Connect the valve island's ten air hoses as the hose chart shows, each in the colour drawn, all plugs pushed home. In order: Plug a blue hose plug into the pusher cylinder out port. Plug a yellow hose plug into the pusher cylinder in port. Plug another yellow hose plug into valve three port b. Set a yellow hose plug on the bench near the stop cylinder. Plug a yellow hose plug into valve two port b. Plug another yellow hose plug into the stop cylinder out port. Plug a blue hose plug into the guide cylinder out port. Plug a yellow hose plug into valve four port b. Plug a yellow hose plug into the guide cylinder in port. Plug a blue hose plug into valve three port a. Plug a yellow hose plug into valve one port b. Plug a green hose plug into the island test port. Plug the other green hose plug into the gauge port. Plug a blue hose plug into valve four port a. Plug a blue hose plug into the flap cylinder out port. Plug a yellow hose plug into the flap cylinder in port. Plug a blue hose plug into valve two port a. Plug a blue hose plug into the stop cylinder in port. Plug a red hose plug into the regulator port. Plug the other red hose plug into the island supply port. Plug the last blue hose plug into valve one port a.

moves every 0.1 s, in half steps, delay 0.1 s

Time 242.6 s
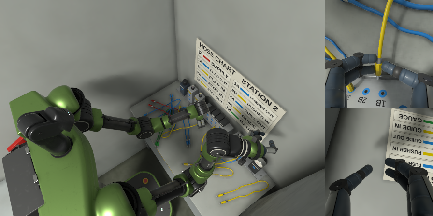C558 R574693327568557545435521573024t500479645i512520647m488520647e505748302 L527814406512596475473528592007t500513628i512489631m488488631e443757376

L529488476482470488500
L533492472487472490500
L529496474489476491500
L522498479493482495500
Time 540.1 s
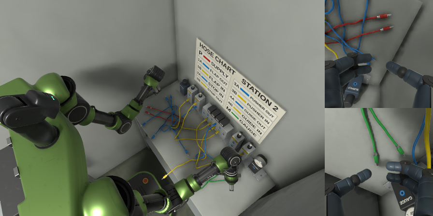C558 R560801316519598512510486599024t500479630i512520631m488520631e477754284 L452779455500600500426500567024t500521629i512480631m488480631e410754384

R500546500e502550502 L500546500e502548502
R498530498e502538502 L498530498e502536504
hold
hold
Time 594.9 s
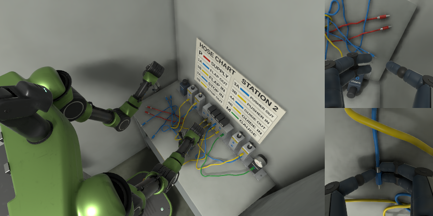C558 R501822365500600500589500546007t500487628i512510630m488511630e471740304 L453770455500600500426500567024t500521630i512480631m488480631e410745385

hold
R500500496502500498500
R499498494501500496500
R499494492503500494500
R499488490505500493500
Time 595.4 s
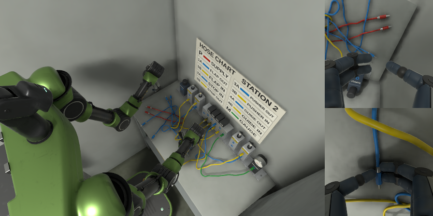C558 R501822365501600500589499546006t500487628i512510630m488511630e470741303 L453770455500600500426500567024t500521630i512480631m488480631e410745385

R499482488507500491500
R498482486507500489500
R499486490
hold
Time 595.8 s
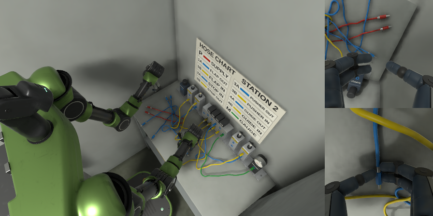C558 R501820363506600503588493546006t500487628i512510630m488511630e467744298 L453770455500600500426500567024t500521630i512480631m488480631e410745385

hold
hold
R498498496504502498500t500506497i500495497
R495498493505504493500t500507496m500494497
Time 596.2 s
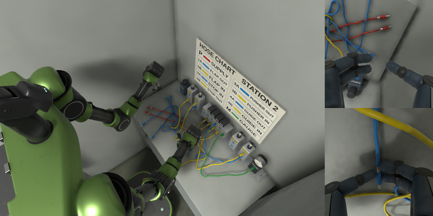C558 R501819363508600504588491546006t500487628i512510630m488511630e466745297 L453770455500600500426500567024t500521630i512480631m488480631e410745385

R490496485509508491500
R485492478509512489500
R482488470509516491500
R479486464507520495500
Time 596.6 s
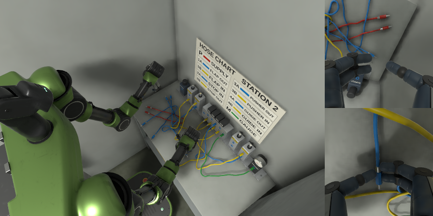C558 R500818361513599508590485542006t500488628i512510630m488511630e462747292 L453770455500600500426500567024t500521630i512480631m488480631e410745385

R481484460506520497500
R481482458506516499500
R483480458505510495500
R485480458505506493500
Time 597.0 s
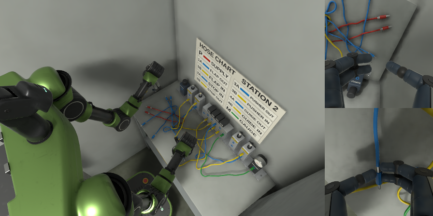C558 R496815355517598510593481530006t500488628i512510630m488511630e456750282 L453770455500600500426500567024t500521630i512480631m488480631e410745385

R487482457507504491500
R489482457507502491500
R491482457507500491500
R493478457505500491500
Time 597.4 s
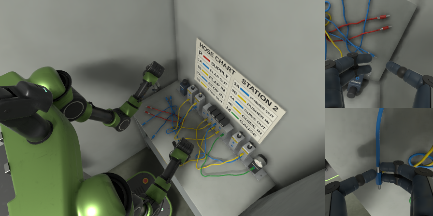C558 R494812347522597514593475527006t500488628i512510630m488511630e450752273 L453770455500600500426500567024t500521630i512480631m488480631e410745385

R497478456505500491500
R499476456505500491500
R499478462505500493500
R498480468503500494500
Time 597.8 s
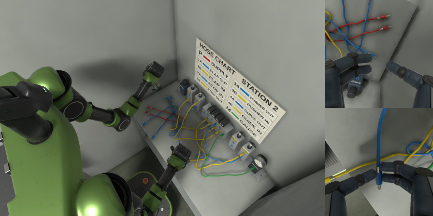C558 R493808340527595517592470526006t500488628i512510630m488511630e445752264 L453770455500600500426500567024t500521630i512480631m488480631e410745385

R497486476
R498490482
hold
hold
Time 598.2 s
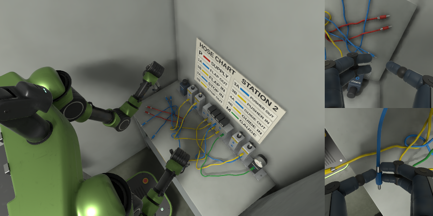C558 R493805335529594518591467525006t500488628i512510630m488511630e442752260 L453770455500600500426500567024t500521629i512480631m488480631e410745385

hold
R500496498503498496500
R500494498505496489500
R500490496508494483500
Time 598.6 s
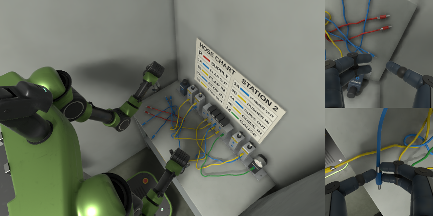C558 R493805335531593519590465526006t500488628i512510630m488511630e441752260 L453770455500600500426500567024t500521630i512480631m488480631e410745385

R501486496510492481500
R506474497506488481500
R510466499500482484500
R513462504496478484500
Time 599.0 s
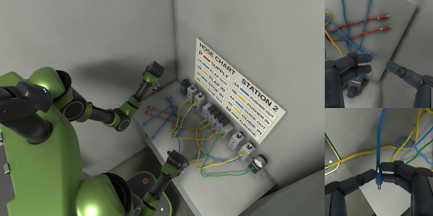C558 R494802335540588525584454529006t500488628i512510630m488511630e438751255 L453770455500600500426500567024t500521630i512480631m488480631e410745385

R513464506496476482500
R513468506496476482500
R513470506496478482500
R513472506496478480500
